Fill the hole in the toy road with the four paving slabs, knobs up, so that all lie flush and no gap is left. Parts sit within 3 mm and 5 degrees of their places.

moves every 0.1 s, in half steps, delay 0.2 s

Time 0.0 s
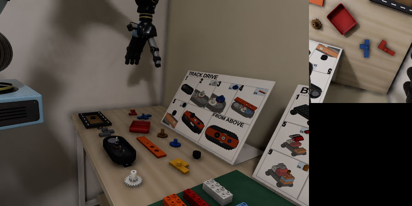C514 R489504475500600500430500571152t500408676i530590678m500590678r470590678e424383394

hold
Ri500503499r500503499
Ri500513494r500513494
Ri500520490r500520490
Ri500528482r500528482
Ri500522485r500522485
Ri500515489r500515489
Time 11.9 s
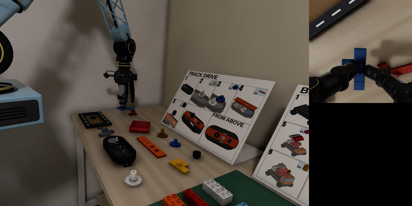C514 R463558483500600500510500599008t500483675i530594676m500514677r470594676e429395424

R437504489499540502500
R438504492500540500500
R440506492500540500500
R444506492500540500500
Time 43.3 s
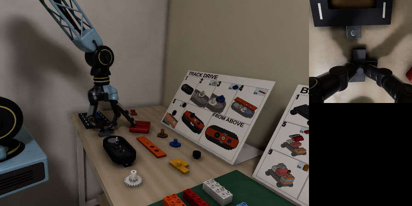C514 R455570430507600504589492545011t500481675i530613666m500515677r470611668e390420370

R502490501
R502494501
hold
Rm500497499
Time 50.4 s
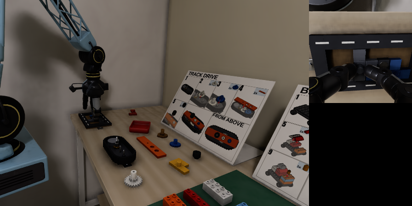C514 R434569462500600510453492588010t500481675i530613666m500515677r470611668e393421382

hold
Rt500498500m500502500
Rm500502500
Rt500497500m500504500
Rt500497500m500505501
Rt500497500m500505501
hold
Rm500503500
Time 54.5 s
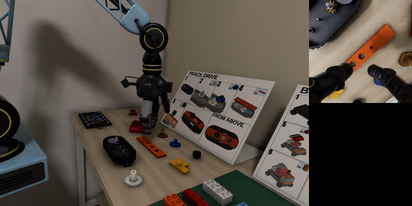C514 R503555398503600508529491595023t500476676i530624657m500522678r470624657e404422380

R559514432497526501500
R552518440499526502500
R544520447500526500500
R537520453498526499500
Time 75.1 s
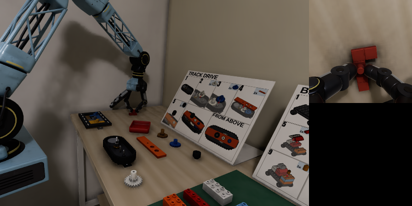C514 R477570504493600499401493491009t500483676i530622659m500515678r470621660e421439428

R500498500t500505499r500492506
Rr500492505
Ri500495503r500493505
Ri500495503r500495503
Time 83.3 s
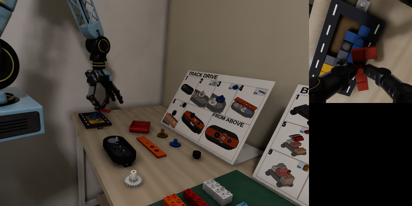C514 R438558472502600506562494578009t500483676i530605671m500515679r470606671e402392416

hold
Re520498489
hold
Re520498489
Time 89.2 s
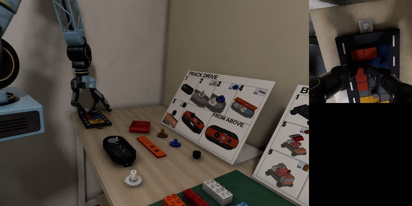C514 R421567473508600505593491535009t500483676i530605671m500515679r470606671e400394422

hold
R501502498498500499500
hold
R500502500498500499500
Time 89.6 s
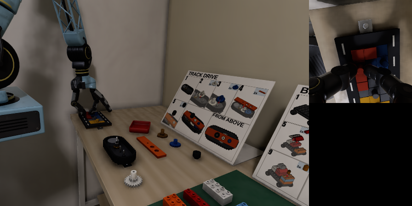C514 R421568473508600505594491534009t500483676i530605671m500515679r470606671e400394422

R499502502498500499500
hold
R500502500
hold
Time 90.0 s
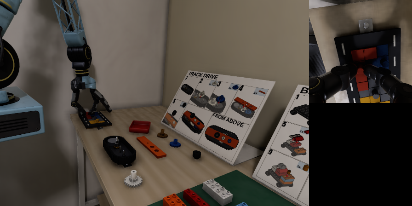C514 R421568473509600504594491534009t500483676i530605671m500515679r470606671e399394423

hold
Rt500503499m500494498
Rt500501499m500498499
Rt500499500m500501500
hold
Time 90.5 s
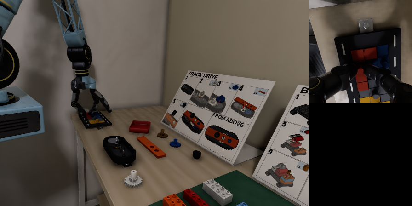C514 R421568473509600504594491534009t500483676i530605671m500515679r470606671e399394424

Rt500499500m500501500
Rt500498500
Rt500496500m500503499
Rt500492500i500506496m500505499r500506496
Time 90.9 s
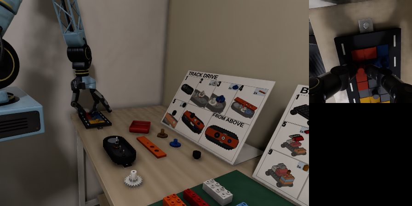C514 R421568473509600504594491534011t500482676i530605671m500517679r470606671e399395424

Rt500492500i500513492r500512492
Rt500493500i500514491m500503500r500514490
Rt500495500i500512491r500512491
Ri500507494r500508493
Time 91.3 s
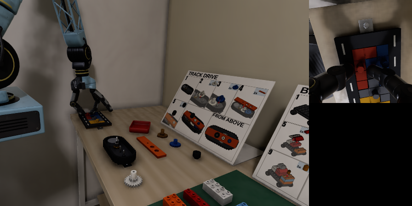C514 R421568473509600504594491534021t500476676i530614666m500521678r470613666e399394424

Rt500498501i500505496r500505496
Rm500499500r500503497
Rt500500501
Ri500502498
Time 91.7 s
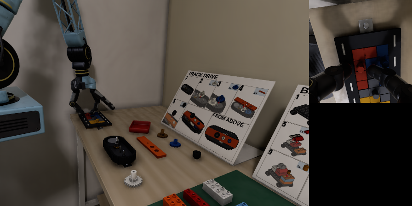C514 R421568473509600504594491534024t500474675i530622659m500521678r470624658e399394424

R502500501t500500501
R502496501t500500501
R500488500t500501500
R500478500t500502500
R500474500t500498499m500504500
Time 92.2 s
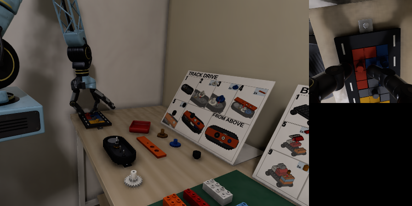C514 R421568473508600504594491534023t500474676i530625657m500521678r470624657e399394423

R500478500t500495499m500508500
R502480501t500498500m500504500
R504476502t500496500m500505500
R509470504499500502500t500498500m500502500e511490472
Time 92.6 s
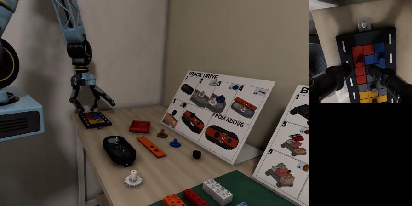C514 R421564473509600504594491534027t500473676i530625657m500524678r470624657e398392419

R515466507t500495500m500505500
R521462507498500504500t500497500m500502500
R524460509t500495500m500505500
R529460513498500504500t500498500m500502500
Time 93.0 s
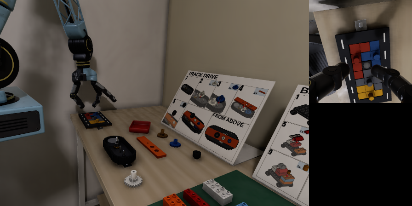C514 R423558474508600504594491534035t500470676i530625657m500528678r470624657e400390413

R534462513t500495500m500505500
R535464514498500504500t500498500m500502500
R536466512t500495500m500505500
R538468513498500504500t500493500m500507500
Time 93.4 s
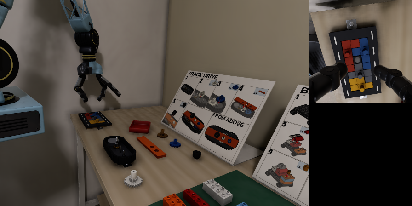C514 R428550476506600503594494534043t500466676i530625657m500532678r470624657e401389408

R540470514t500490500m500510500
R542470515499500502500t500488500m500511500
R540472514499498502500t500487500m500512500
R536474512498500504500t500487500m500512500
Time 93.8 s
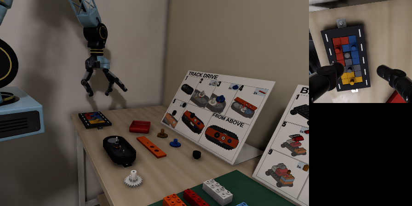C514 R436543478504600502594496534056t500459676i530625657m500539678r470624657e403388406

R534476513t500487500m500512500
R530478511499500502500t500487500m500512500
R526480510499498502500t500487500m500512500
R520486509t500487500m500512500
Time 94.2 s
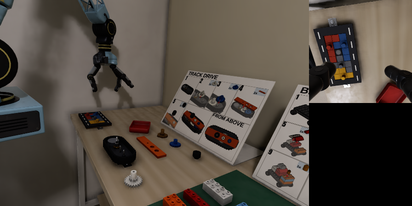C514 R443538481502600501594498534084t500445676i530625657m500553678r470624657e405389406

R515488507499500502500t500487500m500512500
R507492503t500487500m500512500
R506494501t500488499m500511499
R502498501t500488499m500511499
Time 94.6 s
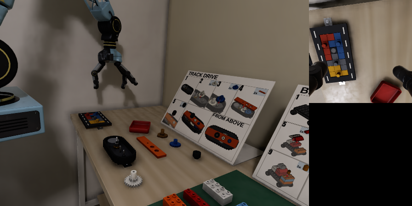C514 R447535483500600501594499535113t500431676i530625657m500567679r470624657e406389406

Rt500490500m500511499
Rt500486500m500512500
Rt500492501m500509500
hold
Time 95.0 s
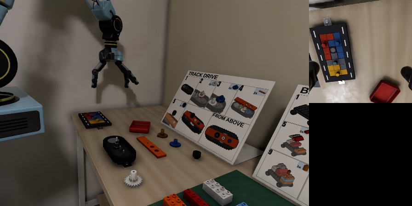C514 R448534483500600501594500535140t500418676i530625657m500581678r470624657e406389406

Rt500498499
Rt500498499
hold
hold
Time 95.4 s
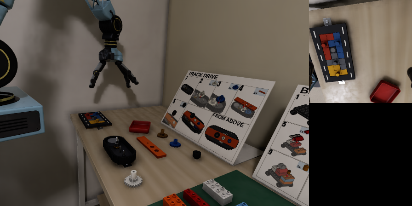C514 R448534483500600501594500535152t500409677i530625657m500590678r470624657e406389406

hold
hold
hold
hold
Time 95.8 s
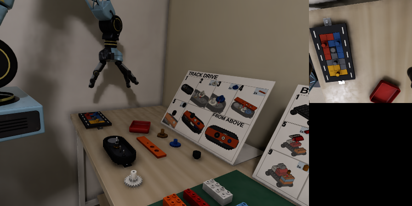C514 R448534483500600501594500535152t500407676i530625657m500590678r470624657e406389406

hold
hold
hold
hold
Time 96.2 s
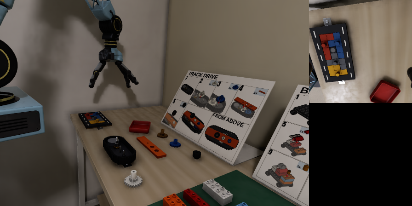C514 R448534483500600501594500535152t500407676i530625657m500590678r470624657e406389406

done
